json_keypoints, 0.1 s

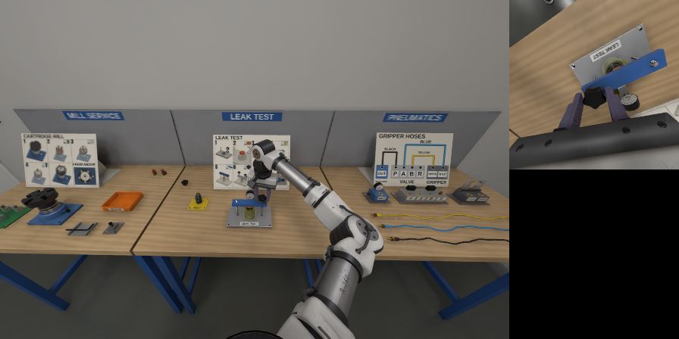R 781 -32 120, 0 -1 -100, 27 96 0, 39. Base. Head 0 34. Camera 258 0 623, 82 0 -57, 0 -100 0
{"arm": {"points": [780.4, -31.3, 240.5, 772.7, -60.1, 120.6, 788.6, -3.8, 120.3]}, "base": [0.0, 0.0, 0.000], "head": [0.000, 0.602]}

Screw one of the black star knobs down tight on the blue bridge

{"arm": {"points": [782.3, -34.8, 240.5, 765.0, -50.1, 120.3, 800.3, -16.8, 120.7]}, "base": [0.1, 0.0, 0.000]}
